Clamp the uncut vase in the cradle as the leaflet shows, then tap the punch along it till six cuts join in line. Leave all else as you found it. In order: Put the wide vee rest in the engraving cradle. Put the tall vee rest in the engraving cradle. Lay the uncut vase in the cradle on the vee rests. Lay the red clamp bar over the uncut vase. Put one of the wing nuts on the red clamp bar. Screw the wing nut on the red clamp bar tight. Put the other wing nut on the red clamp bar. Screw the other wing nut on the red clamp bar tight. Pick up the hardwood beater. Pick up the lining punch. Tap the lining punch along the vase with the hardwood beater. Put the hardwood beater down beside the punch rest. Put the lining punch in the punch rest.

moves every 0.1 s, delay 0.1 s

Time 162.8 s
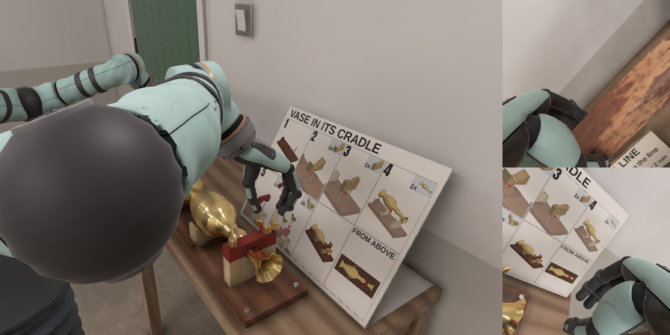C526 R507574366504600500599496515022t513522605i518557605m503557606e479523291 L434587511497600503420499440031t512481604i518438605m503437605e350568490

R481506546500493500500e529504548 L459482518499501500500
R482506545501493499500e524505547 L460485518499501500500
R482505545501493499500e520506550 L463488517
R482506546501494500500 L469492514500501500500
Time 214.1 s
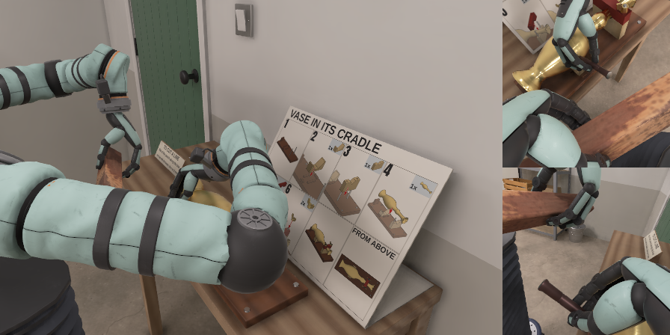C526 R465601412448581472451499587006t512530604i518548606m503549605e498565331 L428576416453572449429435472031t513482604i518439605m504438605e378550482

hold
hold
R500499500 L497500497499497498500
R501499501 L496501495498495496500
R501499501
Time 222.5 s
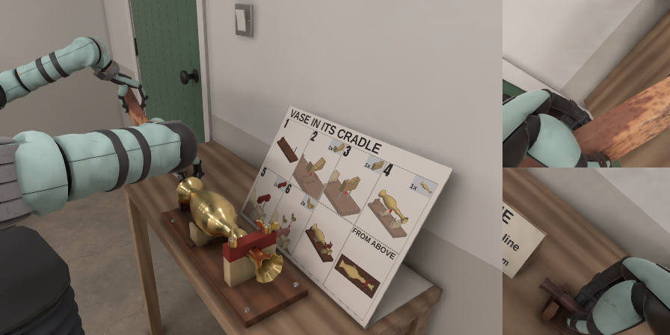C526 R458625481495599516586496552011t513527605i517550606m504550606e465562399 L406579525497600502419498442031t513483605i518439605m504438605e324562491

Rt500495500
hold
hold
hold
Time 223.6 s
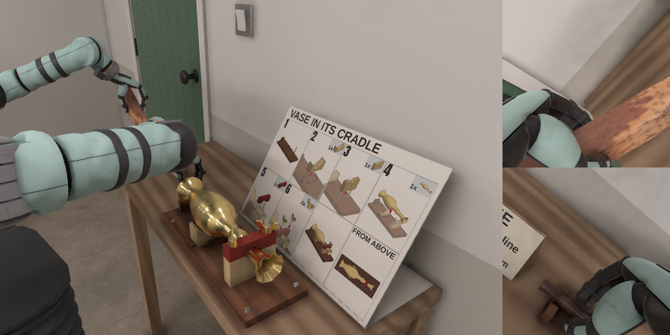C526 R458624481495599516586496552022t513522605i517557606m504556606e465562399 L406579525497600502419498442031t513483605i518439605m504438605e324562491

R501479496 L502497497
R501472493499500500500 L506497496499499500500
R501467488 L513498494498499499500
R502465482498500499500e513476492 L521498491498499498500
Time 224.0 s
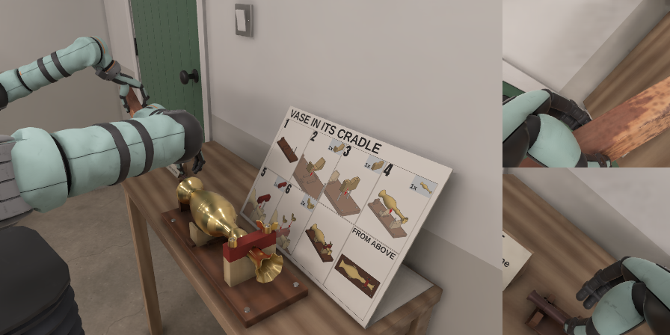C526 R459614480495599515586496552023t513522605i517557606m504556606e468557398 L408579524497600501419498441031t513483605i518439605m504438605e326562491

R503465476498499498500 L530498488497498497500
R504467468497499498500 L537499485495498497500
R505471461496499499500 L542501483494498497500
R504474457496499499500 L544503481495498496500
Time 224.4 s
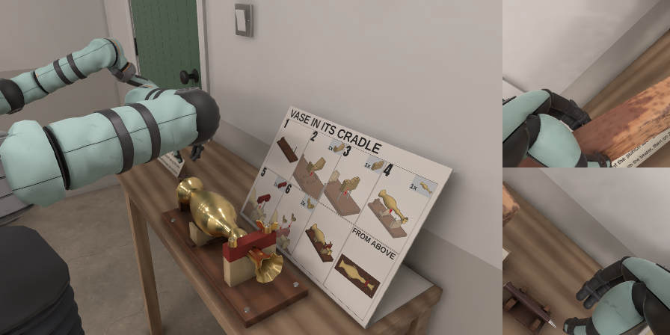C526 R460600468498599512585495553023t513522605i517557606m504556606e476546392 L422580519501600494420497440031t513483605i518439605m504438605e336563492

R504477454497499498500 L544507479495498496500
R505479453497500498500 L541510480494497496500
R506481454496500499500 L540512480494497495500
R506483454496499499500 L540515478495498495500
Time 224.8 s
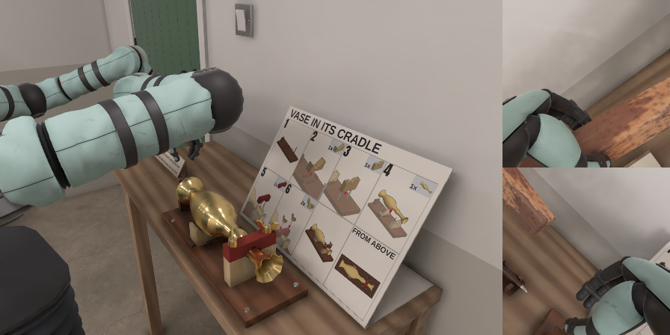C526 R463590448501600509584495554023t513522605i517557606m504556606e485536380 L441584511506599485422495437031t513483605i518439605m504438605e352566490

R505484454496499499500 L538519477495498496500
R503484455496500499500 L534522479495498497500
R503485459497500499500 L531525481496498497500
R502488466497500499500 L526529484496498496500
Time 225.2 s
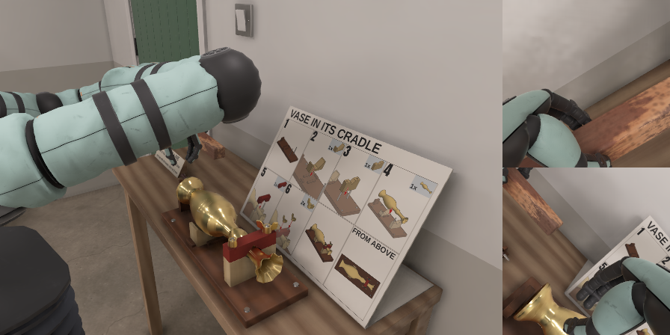C526 R465583429502600505583495555023t513522605i517557606m504556606e491527366 L458594502511597477424494435031t513483605i518439605m504438605e365571485

R501491474 L519532488497498497500
R501493483 L512533492
R500496490 L506529495
R499498496499500500500 L502522497499500499500
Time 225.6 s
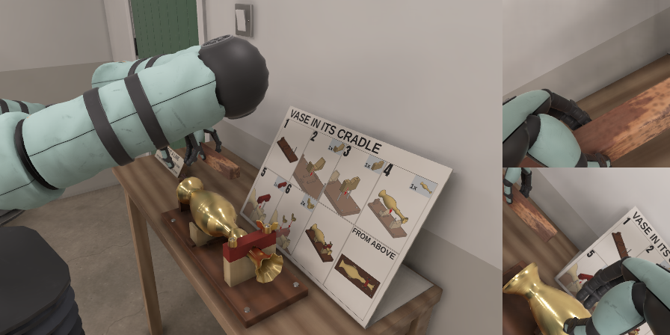C526 R466580419503600503583496556023t513522605i517557606m504556606e493523356 L466609497514595474425493434031t513483605i518439605m504438605e372577479

L500515498
L498508499
L498502498
hold
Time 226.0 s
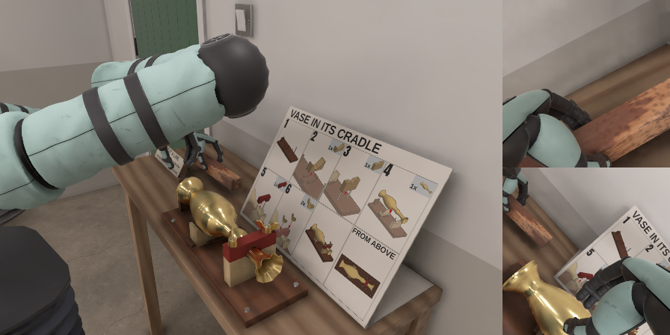C526 R466580419503600503583496556023t513522605i517557606m504556606e493522356 L467615497515595473425493434031t513483605i518439605m504438605e373580477

L499498499
hold
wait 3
R498498500 L498497500
hold
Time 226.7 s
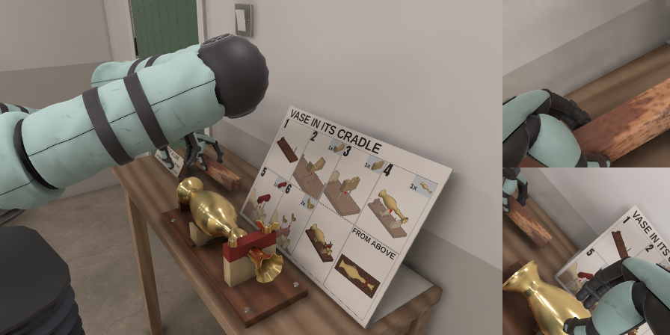C526 R466580419503600503583496556023t513522605i517557606m504556606e493522356 L467616497515595473425493434031t513483605i518439605m504438605e373581477

hold
L498498499
Lt504470490
hold
L499499499
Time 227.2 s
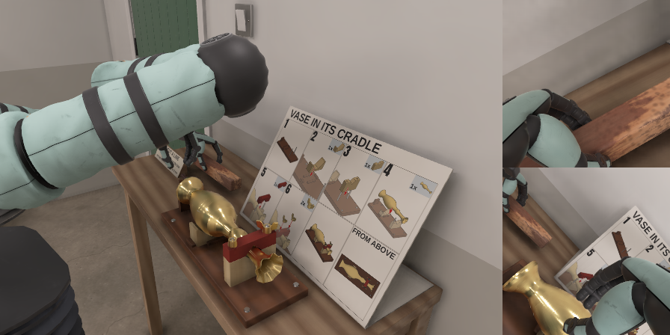C526 R466580419503600503583496556023t513522605i517557606m504556606e493522356 L466616497515595473425493434031t513483605i518439605m504438605e372581477

L499502500500500499500
L499505500
L500507500499499499500
L500508499
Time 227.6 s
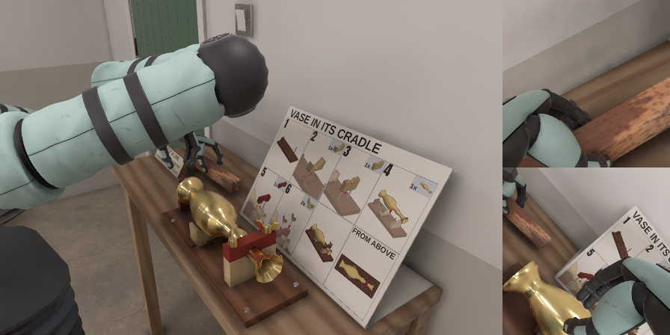C526 R466580419503600503583496556023t513522605i517557606m504556606e493522356 L466618497516595473425494434031t513483605i518439605m504438605e372582476

L499506499500500499500
L498503499
L498501499
hold
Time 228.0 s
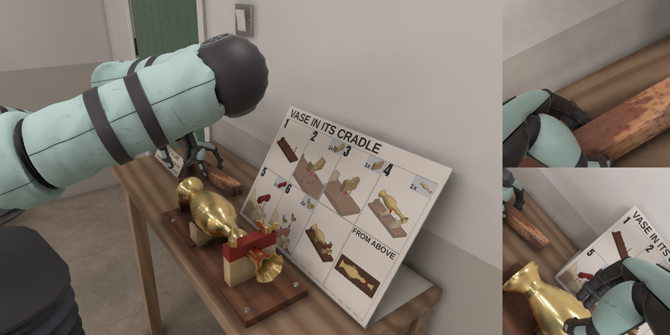C526 R466580419503600503583496556023t513522605i517557606m504556606e493522356 L466622497517595472425494434031t514483605i518439605m504438605e372583476

hold
L499499499t503477494i499514497m500507498
Lt501492498i499505499m500503499
Lt500501500i500499500m500499500
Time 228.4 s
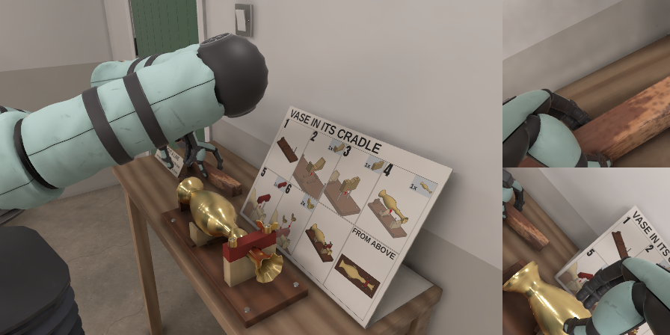C526 R465580419503600503583496556023t513522605i517557606m504556606e493522356 L466622497517595472425494434032t514483605i518439605m504438605e372584475

Lt500501500i500499500m500499500
Lt500501500i500498500m500498500
Lt500501500i500498500m500497500
Lt500506499i500494500m500494500
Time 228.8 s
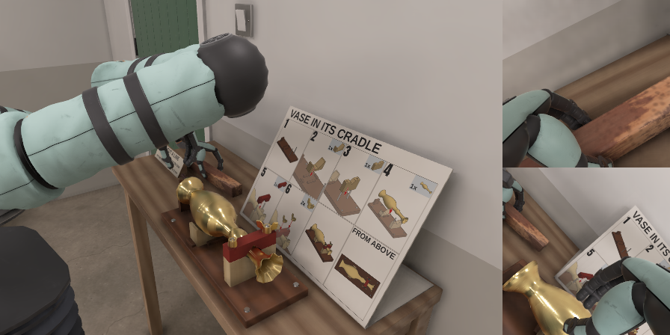C526 R466580419503600503583496556023t513522605i517557606m504556606e493522356 L466622497517595472425494434036t513486605i518437605m504436605e372584475

Lt500512499i500489500m500489500
Lt500509499i500491500m500492500
Lt500505500i500495500m499496500
hold
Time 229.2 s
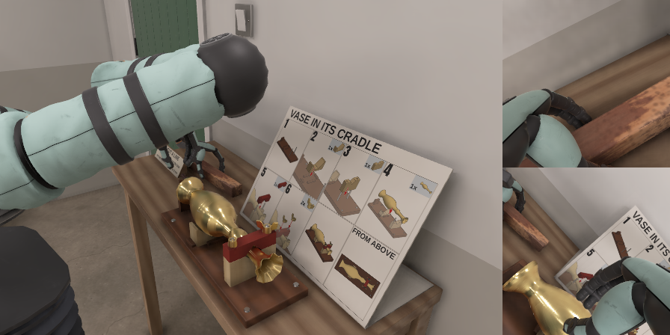C526 R466580419503600503583496556023t513522605i517557606m504556606e493522356 L466622497517595472425494434055t513495604i518428605m504427605e372584475

Lt500499500
Lt500499500
L499495499
L499490499
L499480499
L498471498
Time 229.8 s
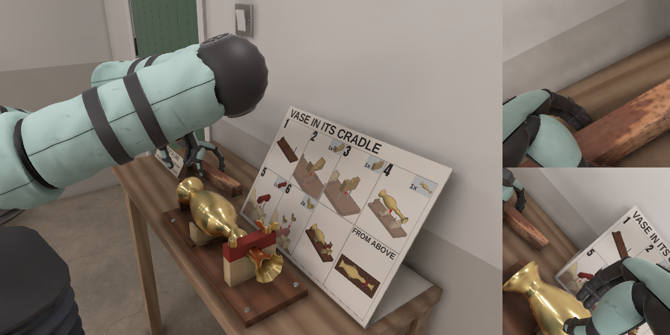C526 R466580419503600503583496556023t513522605i517557606m504556606e493522356 L466620497517595472425494434055t513494604i518427605m503427605e372583476

L495464496
L491460494
L484460489
L477462485
